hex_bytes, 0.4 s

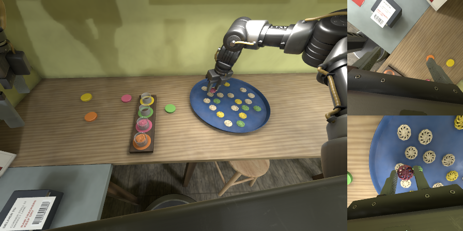R 207 457 546, -5 98 17, 95 -1 32, 39. L -352 217 208, -26 95 -15, -50 0 87, 110. Base. Head -9 52. Camera 544, 0 78 62, 100 0 0

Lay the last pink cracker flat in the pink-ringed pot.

73936A7D9800800800AAD800800800800800800000800800800800800
